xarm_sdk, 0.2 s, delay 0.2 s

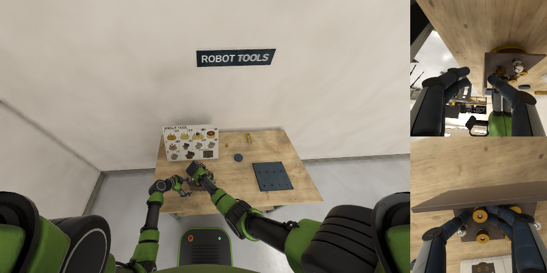R 440 -9 69, 0 0 -100, 4 100 0, 30, tips 0 -24 146, 12 23 147, -12 23 147. L 388 102 108, -8 -61 -79, 99 -12 0, 32, tips 0 25 145, 12 -24 147, -12 -24 147. Base. Head 0 52. Camera 108 1 1014, 62 0 -78, 0 -100 0
right.set_servo_cartesian([440.0, -8.5, 68.8, 180.0, 0.0, 177.8])
right.set_gripper_position(201)
right.move_thumb(0.0, -24.1, 145.6)
right.move_index(11.5, 22.7, 146.7)
right.move_middle(-11.5, 23.0, 146.7)
left.set_servo_cartesian([387.7, 101.8, 108.3, -179.7, 38.1, 83.1])
left.set_gripper_position(216)
left.move_thumb(0.0, 25.3, 145.4)
left.move_index(11.5, -23.9, 146.7)
left.move_middle(-11.5, -24.0, 146.8)
base.move(0.0, 0.0, 0.0)
head.move(0.0, 51.6)

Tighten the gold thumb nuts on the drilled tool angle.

right.set_servo_cartesian([439.5, -8.7, 68.3, 180.0, -0.1, 177.7])
right.set_gripper_position(132)
right.move_thumb(0.0, -19.1, 145.6)
right.move_index(11.5, 18.2, 146.7)
right.move_middle(-11.5, 18.5, 146.7)
left.set_servo_cartesian([386.9, 102.3, 108.6, -179.7, 38.1, 83.1])
left.set_gripper_position(212)
left.move_thumb(0.0, 24.4, 145.4)
left.move_index(11.5, -23.6, 146.6)
left.move_middle(-11.5, -23.7, 146.8)
